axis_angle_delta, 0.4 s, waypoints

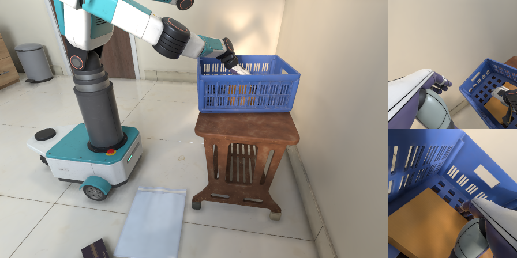R 648 169 475, -3 -1 -100, 98 18 -3, 93, tips 16 -18 119, 20 110 116, 4 108 122, -13 109 118, -28 99 100. L 561 275 890, 0 0 -100, -100 0 0, 93, tips 15 10 122, 21 -103 119, 4 -105 123, -13 -106 119, -28 -102 98. Camera 591 -846 897, -14 83 -54, 99 16 0

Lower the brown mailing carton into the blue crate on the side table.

right position: -0.3 -0.1 1.2; rotation: -0.15 0.96 -0.23 0.6; thumb: -0.2 -0.7 -0.4; index: 0.1 0.8 -0.6; middle: 0.0 1.1 -0.8; ring: 0.1 1.4 -0.9; little: 0.1 1.1 -0.8
left position: 0.0 0.0 0.0
